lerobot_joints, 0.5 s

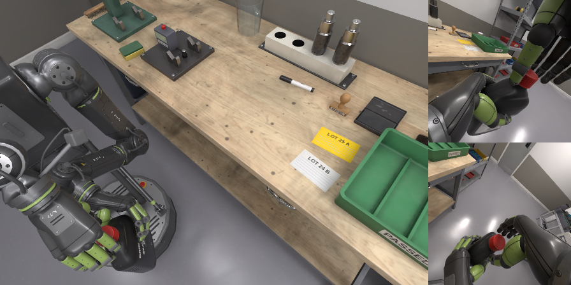R joints 113 7 -93 100 76 -89 95, 450 64 354, -1 0 -100, 100 -4 -1, 54, tips 15 12 125, 21 81 125, 4 81 125, -13 82 122, -28 83 110. L joints 16 9 -48 133 -43 -98 116, 453 74 255, 80 -37 -48, -43 -90 -3, 51, tips 14 -6 124, 21 -72 125, 4 -73 125, -13 -73 122, -28 -72 109. Torso joints 429. Camera 701 176 834, -42 33 -85, 72 69 -9
{"right_j1.pos": 113.0, "right_j2.pos": 7.3, "right_j3.pos": -93.0, "right_j4.pos": 100.3, "right_j5.pos": 75.9, "right_j6.pos": -89.2, "right_j7.pos": 95.5, "right_grip.pos": 57, "right_thumb_x.pos": 14.8, "right_thumb_y.pos": 12.1, "right_thumb_z.pos": 124.5, "right_index_x.pos": 21.2, "right_index_y.pos": 81.5, "right_index_z.pos": 125.2, "right_middle_x.pos": 3.8, "right_middle_y.pos": 81.5, "right_middle_z.pos": 125.2, "right_ring_x.pos": -12.8, "right_ring_y.pos": 81.9, "right_ring_z.pos": 121.6, "right_little_x.pos": -28.0, "right_little_y.pos": 83.4, "right_little_z.pos": 109.5, "left_j1.pos": 16.1, "left_j2.pos": 8.6, "left_j3.pos": -48.4, "left_j4.pos": 132.6, "left_j5.pos": -43.0, "left_j6.pos": -97.8, "left_j7.pos": 115.6, "left_grip.pos": 53, "left_thumb_x.pos": 14.1, "left_thumb_y.pos": -6.1, "left_thumb_z.pos": 124.3, "left_index_x.pos": 21.4, "left_index_y.pos": -72.0, "left_index_z.pos": 125.4, "left_middle_x.pos": 3.9, "left_middle_y.pos": -72.6, "left_middle_z.pos": 125.0, "left_ring_x.pos": -12.6, "left_ring_y.pos": -72.5, "left_ring_z.pos": 121.6, "left_little_x.pos": -27.9, "left_little_y.pos": -71.8, "left_little_z.pos": 109.1, "t1.pos": 429.2}

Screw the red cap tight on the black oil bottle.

{"right_j1.pos": 113.1, "right_j2.pos": 7.2, "right_j3.pos": -93.0, "right_j4.pos": 100.2, "right_j5.pos": 75.9, "right_j6.pos": -89.3, "right_j7.pos": 95.5, "right_grip.pos": 57, "right_thumb_x.pos": 14.9, "right_thumb_y.pos": 11.9, "right_thumb_z.pos": 124.5, "right_index_x.pos": 21.1, "right_index_y.pos": 81.6, "right_index_z.pos": 125.1, "right_middle_x.pos": 3.9, "right_middle_y.pos": 81.6, "right_middle_z.pos": 125.2, "right_ring_x.pos": -12.9, "right_ring_y.pos": 82.1, "right_ring_z.pos": 121.4, "right_little_x.pos": -27.9, "right_little_y.pos": 83.4, "right_little_z.pos": 109.5, "left_j1.pos": 16.2, "left_j2.pos": 8.4, "left_j3.pos": -48.4, "left_j4.pos": 132.9, "left_j5.pos": -43.0, "left_j6.pos": -98.0, "left_j7.pos": 115.3, "left_grip.pos": 38, "left_thumb_x.pos": 16.1, "left_thumb_y.pos": -42.5, "left_thumb_z.pos": 118.3, "left_index_x.pos": 20.7, "left_index_y.pos": -54.3, "left_index_z.pos": 121.2, "left_middle_x.pos": 3.7, "left_middle_y.pos": -62.1, "left_middle_z.pos": 121.5, "left_ring_x.pos": -12.9, "left_ring_y.pos": -68.8, "left_ring_z.pos": 121.1, "left_little_x.pos": -28.6, "left_little_y.pos": -69.7, "left_little_z.pos": 109.0, "t1.pos": 429.4}
